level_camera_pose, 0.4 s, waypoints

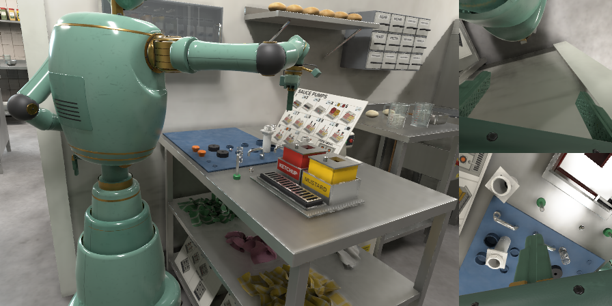R 237 193 1162, 0 100 1, -29 1 -96, 0. L -602 560 1295, -1 100 2, -100 -1 -1, 110. Base. Camera 1271, 2 32 95, 100 -5 0
R559548540500600501471501404000 L350640574499600502400499499110 B500500500

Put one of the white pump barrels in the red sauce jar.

R554556554500600501454501411029
